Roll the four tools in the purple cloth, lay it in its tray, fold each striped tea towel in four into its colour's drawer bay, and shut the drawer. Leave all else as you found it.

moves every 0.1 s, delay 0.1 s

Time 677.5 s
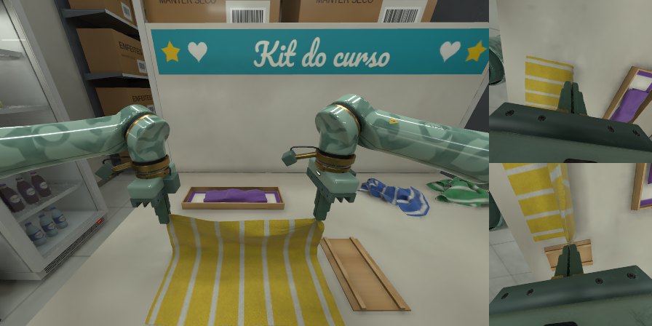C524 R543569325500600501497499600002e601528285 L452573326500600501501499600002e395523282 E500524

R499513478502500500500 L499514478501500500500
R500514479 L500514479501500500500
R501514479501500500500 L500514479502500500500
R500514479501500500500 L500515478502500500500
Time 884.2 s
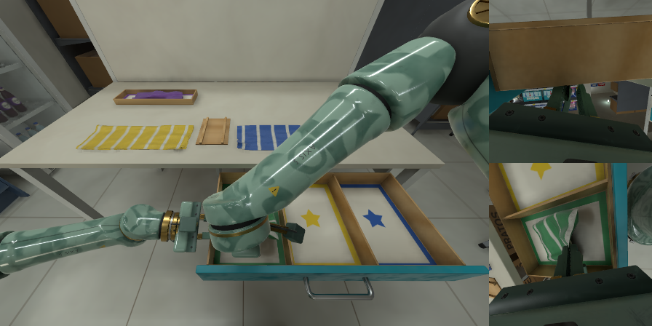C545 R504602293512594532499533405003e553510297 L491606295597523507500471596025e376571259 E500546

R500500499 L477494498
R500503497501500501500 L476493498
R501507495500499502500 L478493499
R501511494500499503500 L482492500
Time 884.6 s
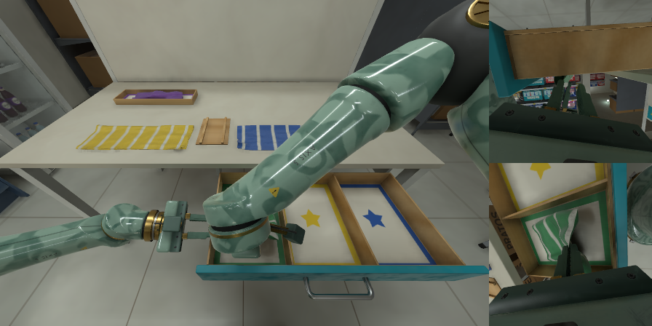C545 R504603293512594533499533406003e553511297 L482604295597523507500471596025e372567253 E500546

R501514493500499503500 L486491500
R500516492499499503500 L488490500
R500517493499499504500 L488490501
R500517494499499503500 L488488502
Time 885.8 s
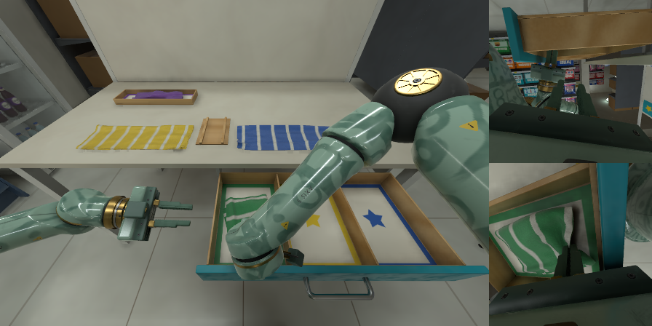C545 R503622287500596527500527404003e555527302 L468592297597523507500471596025e365555245 E500546

hold
hold
hold
R500500500500500500514 L501499499
R500500499499500500512
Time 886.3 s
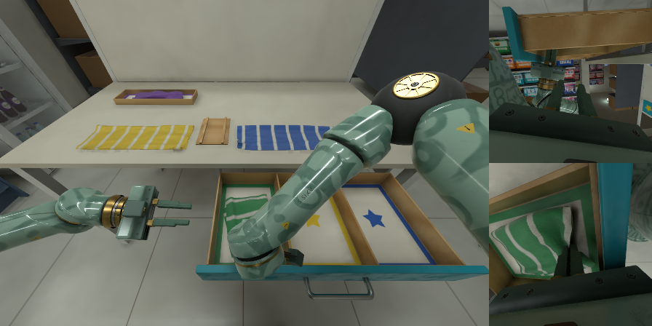C545 R504623287500596526500526404003e555527302 L467591297597523507500471596025e365555245 E500546

R501500499498500500500
R501499499498500500505
R500497500498500500500
R500496500497500500500
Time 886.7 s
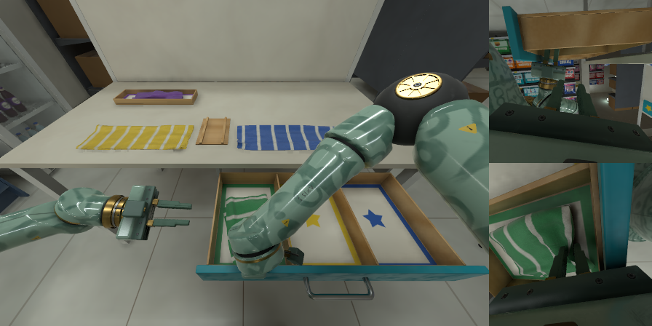C545 R504623287500597524500524403017e556528302 L468591297597523507500471596025e365555245 E500546

R500494499
R499492498498500500500e501492499
R499488497
R500485497498500500500
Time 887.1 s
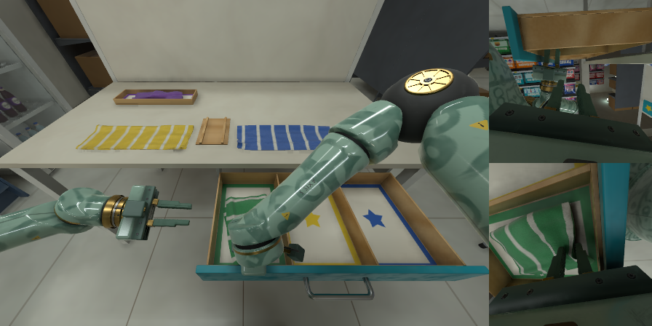C545 R503620287500598520500520402020e558524302 L468591297597523507500471596025e365555245 E500546

R501482497498500500505
R501480498499500500504
R503477501499500500500
R505474504498499500503
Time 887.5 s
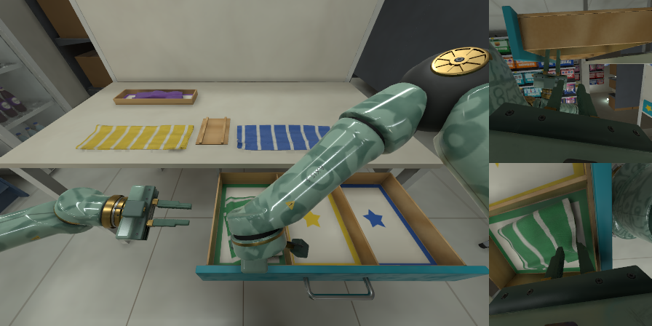C545 R504612286500598518500518402024e562519300 L468591297597523507500471596025e365555245 E500546

R508471506498497499500
R510468508498496499503
R512469510498495499500
R515472511499495499500
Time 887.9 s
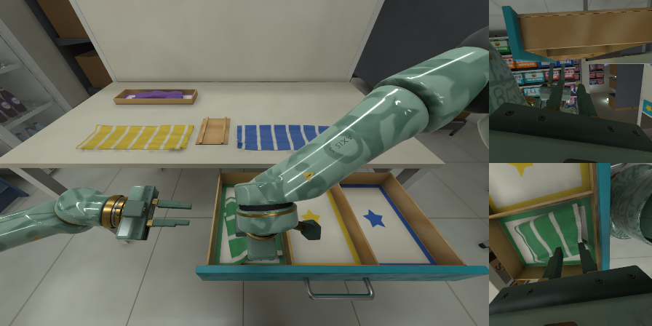C545 R507601288500599516503516401030e568512298 L468591297597523507500471596025e365555245 E500546

R516475513500494499500
R517477514500492499505
R520478517501491498500
R523478521502490498503
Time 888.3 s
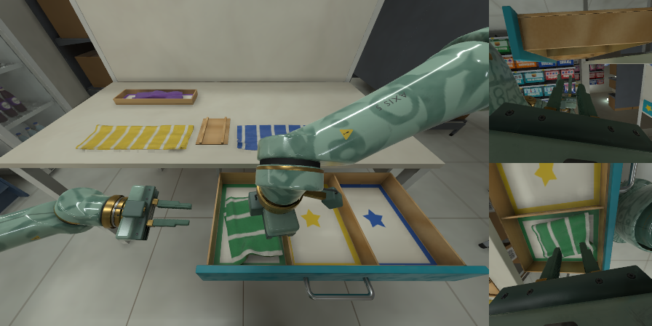C545 R513590294499599515513515402035e579505293 L468591297597523507500471596025e365555245 E500546

R524479524503488498500
R526480525503487497500
R527481525503487497500
R527482525503487497504
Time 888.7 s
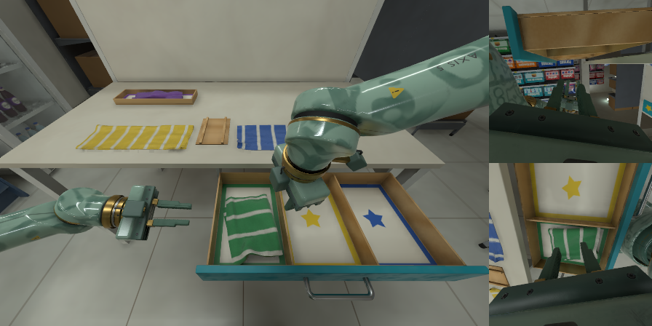C545 R525580305499598519532518407038e594500284 L468591297597523507500471596025e365555245 E500546

R525484524503487497500
R523485522503488497500
R520487519503490497500
R517490517503492497500
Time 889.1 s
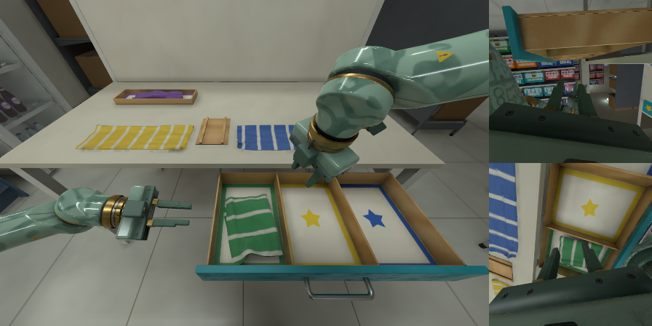C545 R536573315499597522549520415042e601499278 L468591297597523507500471596025e365555245 E500546

R513493512502494498500
R508495507501496498505
hold
R501499500
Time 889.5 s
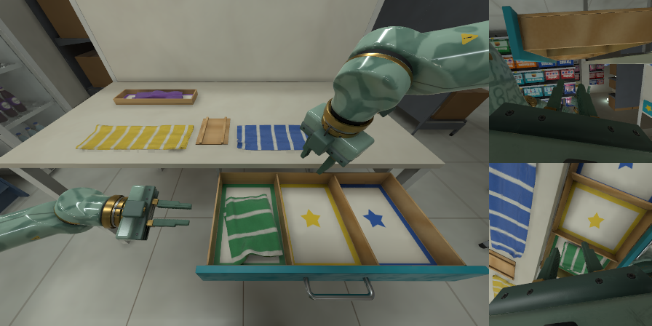C545 R540571319500597524556520420046e603499276 L468591297597523507500471596025e365555245 E500546

R500500500500500500497
hold
hold
hold
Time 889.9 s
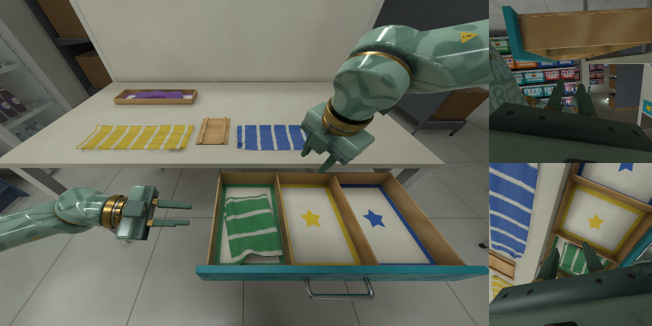C545 R540571320500597524557520420044e603499276 L468591297597523507500471596025e365555245 E500546

hold
L493491506497495502504
L486482513494490505503
L483479517492487506500
L482481517492487505500
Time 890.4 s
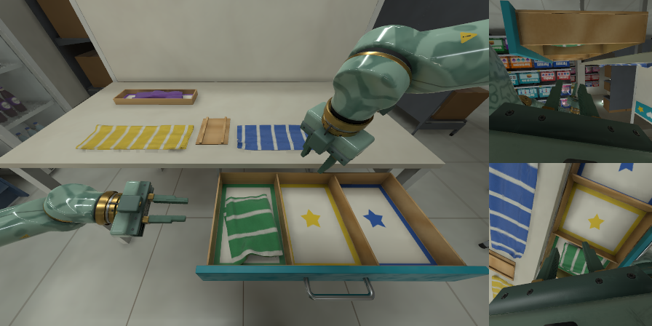C545 R540571320500597524557520420044e603499276 L465588300596526513494475597028e364552243 E500546

L482483519492487505500
L482483519492487505500
L481484520492487505500
L481486521492487505504
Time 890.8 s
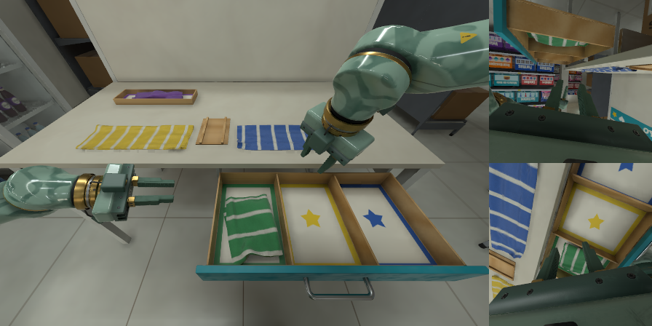C545 R540571320500597524557520420044e603499276 L457580307589536527477485596028e362545239 E500546

L480489522492487505500
L479491522491487505505
L478494523491487505500
L478496524492487505500
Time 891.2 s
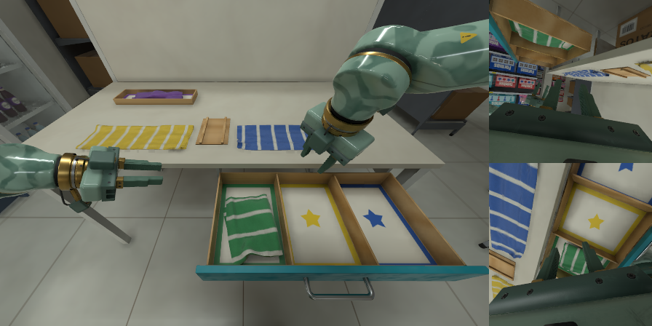C545 R540571320500597524557520420044e603499276 L447575318579548539458496591033e362542238 E500546

L478498526492486506500
L478499527492484506504
L476500529492484506500
L474501532492484506500
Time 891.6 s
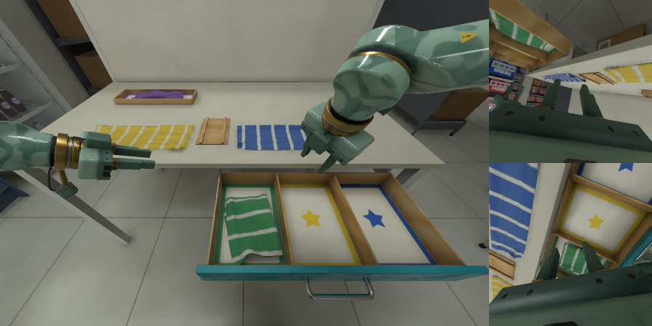C545 R540571320500597525557520420044e603499276 L439574328567557546442502582037e362542242 E500546

L473501535492484507500
L473501536492484507505e508496525
L473501536492484506500
L473502535492484506500
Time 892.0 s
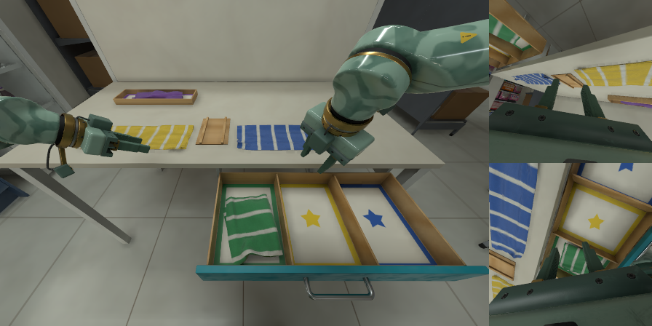C545 R540571320500597525557520420044e603499276 L426575344548570553423505564042e366541253 E500546

L473503534491483507500
L474502534492483507503
L475502532492484507500
L477503530492484507500
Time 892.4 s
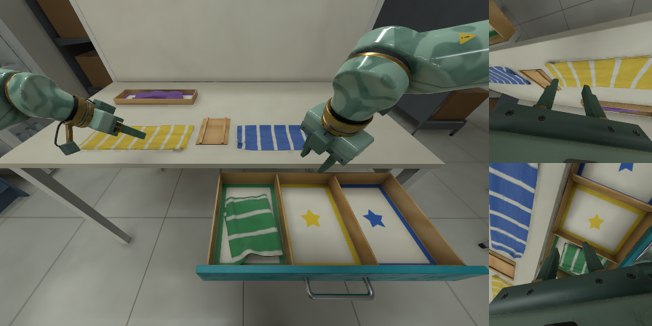C545 R540571320500597525557520420044e603499276 L416576358531579553411505545045e370540262 E500546

L480504527492484507500
L484505524492485506500
L486506521493488505500
L487507518494491503500
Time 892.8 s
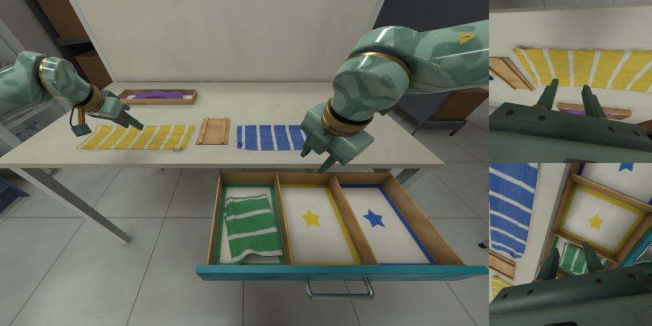C545 R540571320500597525557520420044e603499276 L407578369512587547403501524045e379538275 E500546

L488510517495493501500
L489512516495493501500
L491514514495493501500
L493515513495493501500
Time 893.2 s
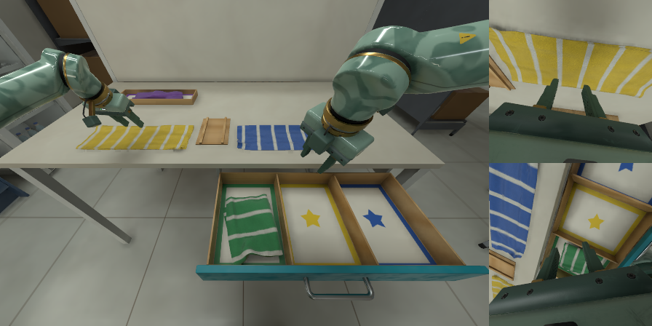C545 R540571320500597525557520420044e603499276 L401583378504592540400500510045e390537285 E500546

L494515510495494501500
L497514507495494501500
L499512505
L500511503
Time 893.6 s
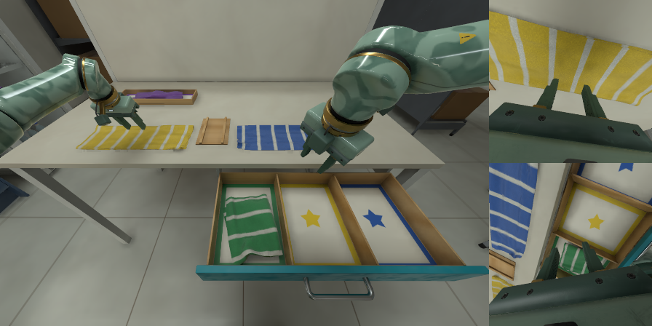C545 R540571320500597524557520420044e603499276 L399588382500594534400500501045e397538291 E500546

L500510502
L500508502
L500508502
L500508501
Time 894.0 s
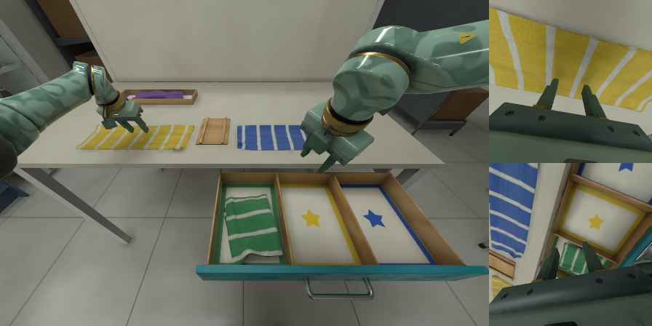C545 R540571320500597524557520420044e603499276 L399593383500594533400500501045e401541293 E500546

L500505500
hold
hold
hold
L500501499
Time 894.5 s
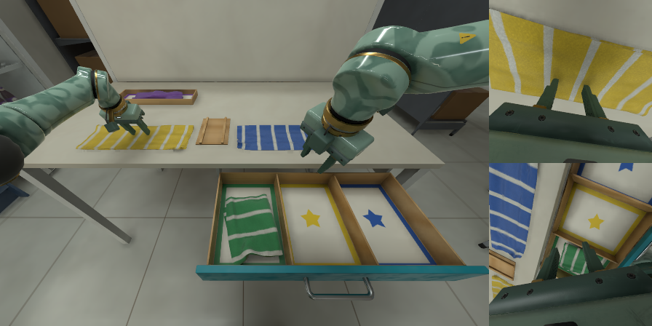C545 R540571320500597524557520420044e603499276 L399595383500594533400499501045e401541293 E500546

L500502499
L500503500
L500503500
L501503499
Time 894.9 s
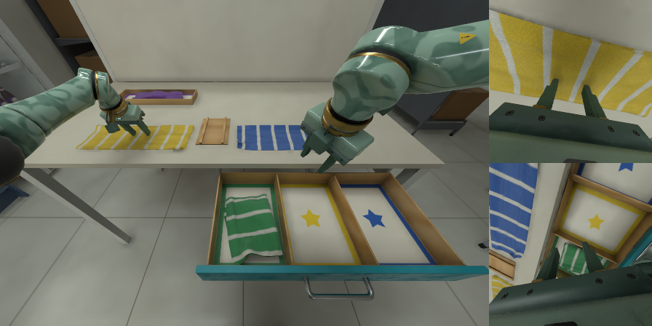C545 R540571320500597524557520420044e603499276 L399596384500594533400499501045e401542293 E500546

L500503499
L500504499
L500504499500499500492
hold
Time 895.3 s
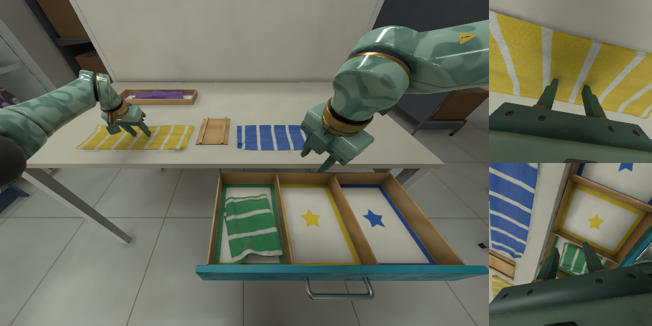C545 R540571320500597525557520420044e603499276 L399597384500594534400499501045e401542293 E500546

L500504500499500500500
hold
L500504499500500500494
L499503499500500500500
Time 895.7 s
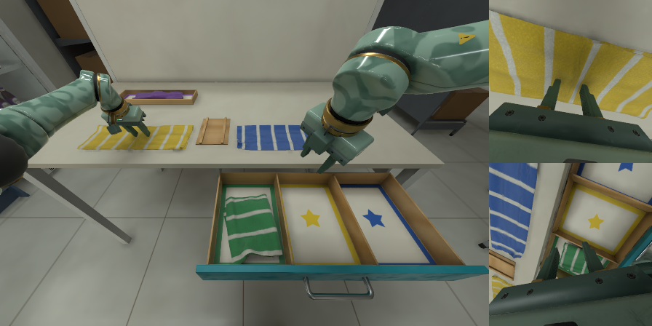C545 R540571320500597525557520420044e603499277 L399597384499594533400499500038e401542293 E500546

L499503499499500500493
hold
L500504500500500500493
hold
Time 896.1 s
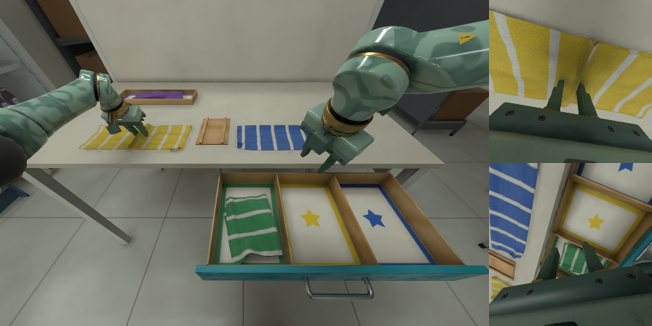C545 R540571320500597524557520420044e603499276 L399597384499594533400499500025e401542293 E500546

L500503500500500500493
hold
L500504499499500500495
hold
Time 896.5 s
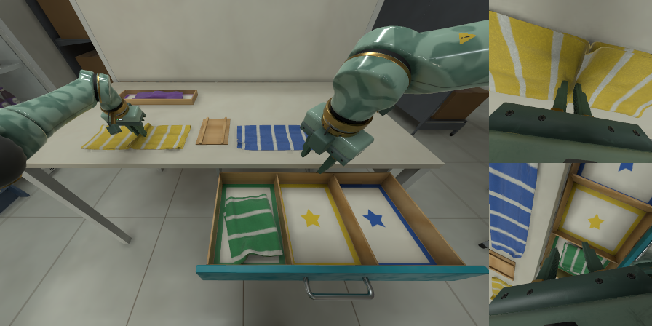C545 R540571320500597525557520420044e603499276 L399597384499594534400499500012e401542293 E500546

L500503500500500500495
hold
hold
L500504499
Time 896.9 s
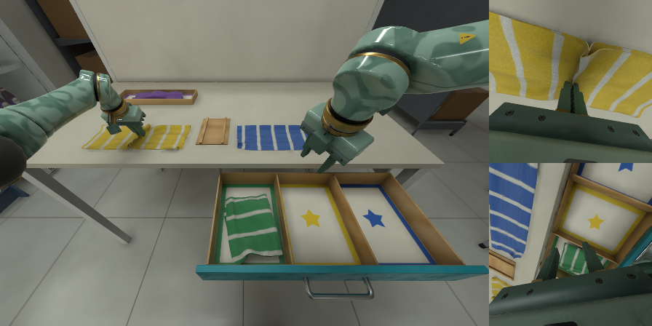C545 R540571320500597525557520420044e603499276 L399597384499594534400499500003e401542293 E500546

hold
hold
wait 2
L500498500499500500500
L501492500
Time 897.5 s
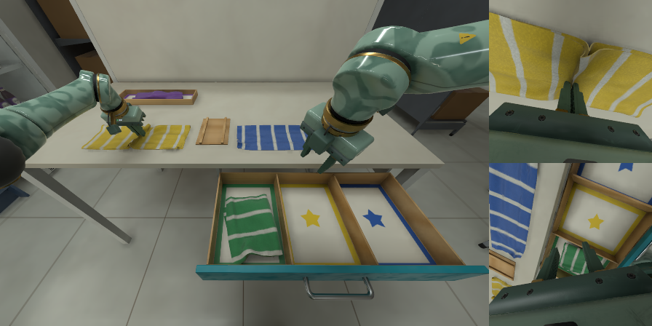C545 R540571320500597525557520420044e603499276 L399597384499594534400499500003e400542293 E500546

L501486500499500500500
L500482499
L499480499
L499480499
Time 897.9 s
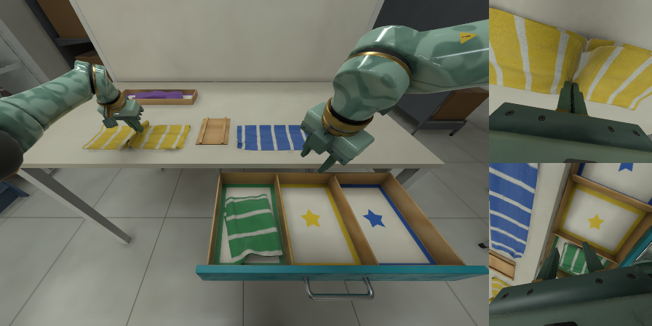C545 R540571320500597525557520420044e603499276 L399591384499595532400499500003e402540293 E500546

L500477499499499500500
L501475498
L501472499500498500500
L501470499500498500500
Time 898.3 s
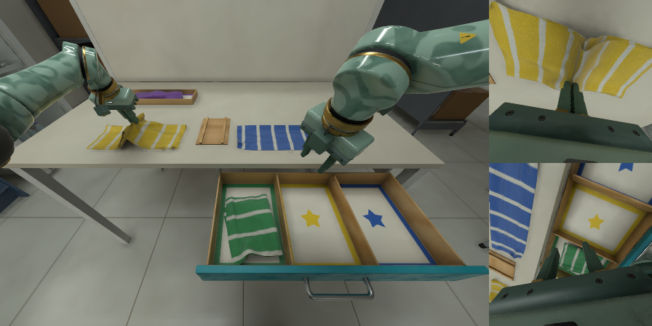C545 R540571320500597524557520420044e603499276 L399581383499595532400499499003e402535294 E500546

L501469498500498500500
L501468497500498500500
L501468496500498499500
L502469496500498499500
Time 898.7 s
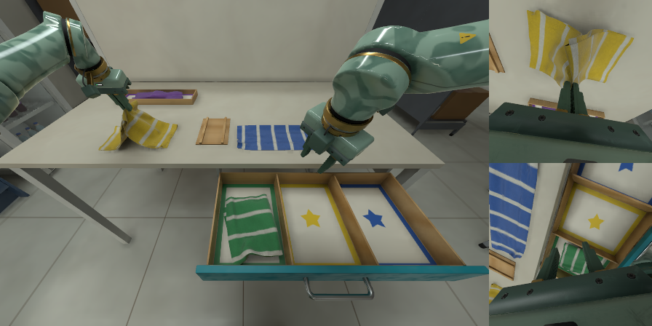C545 R540571320500597524557520420044e603499276 L400568383498595532400500496003e404528294 E500546

L502471496500498500500
R500499499500500501500 L503473496500497500500
R500499499498501505500 L503473494500494500500
R500499499496502509500 L505473491500491500500
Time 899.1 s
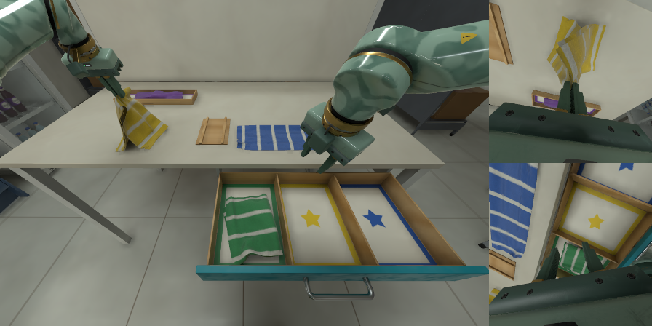C545 R540571320499597524556521420044e603499276 L401556381498595532400500492003e406521293 E500546

R501499500495503511500 L508473487500490501500
R500499500495503512504 L512473483500490501500
R500498500495503512500 L515474482499490500500
R500496500495503512500e513512494 L517477482499489500500
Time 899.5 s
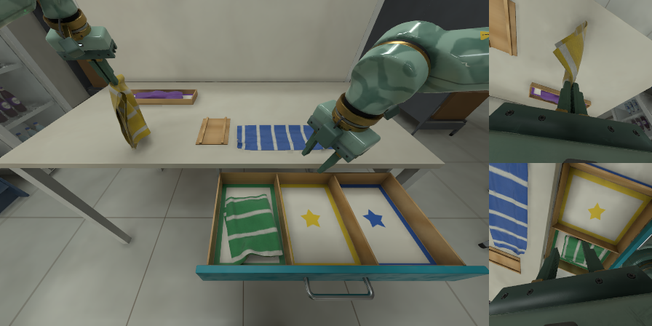C545 R540571320484597517549523416048e609504274 L404545376492594532403499478003e403515290 E500546

R500496501495503512500e511510494 L519483482499489500500
R500497501495503512500 L518488481500489500500
R500496501495503512500 L517494482500488500500
R499495501495503511500 L519498483500487500500
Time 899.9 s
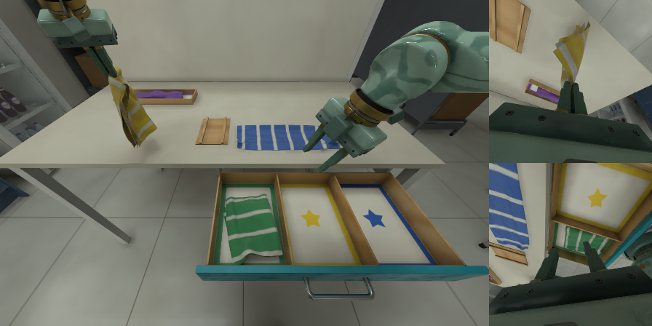C545 R540569320466593511540525412048e616511271 L413538367486594530408499460003e400509286 E500546

R499494501495503511504 L521499484499487499500
R499494502495503512500 L522499485499487499500
R499494502495503512500 L523500485499487500500
R500493502495503512500 L523501485500487500500
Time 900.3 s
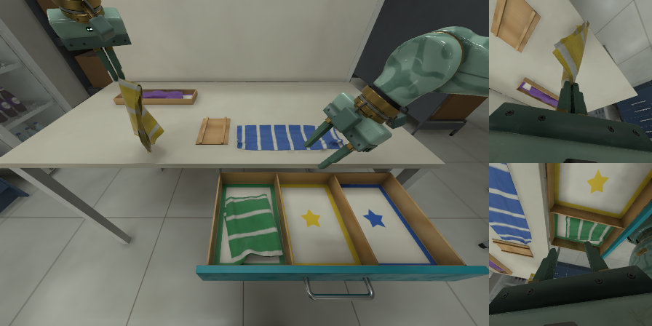C545 R539567321451587505532524408052e620516270 L422538361481595526418499443003e401508285 E500546

R499493502495503512500 L524501486500487500500
R498493502495503511504 L526500487500486500500
R498492503495503511500 L528500486499486500500
R499492503495503512500 L529500485499487500500
